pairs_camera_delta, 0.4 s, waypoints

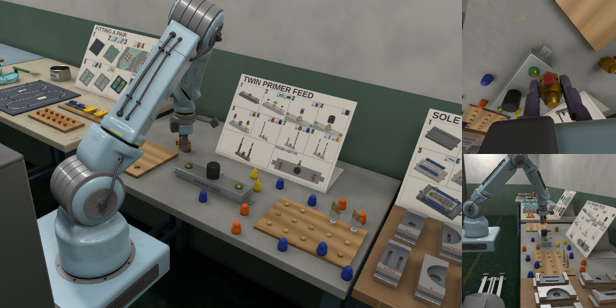R -147 -22 1207, -7 88 47, -31 -47 83, 30. Base. Camera 662, 7 -88 -47

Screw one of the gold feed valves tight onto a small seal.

position x=+17 y=+8 z=-8 rotation rx=+1.1 ry=-15.4 rz=-7.8 grip=-9 | base forward=+0 left=+0 turn_left=+0.0
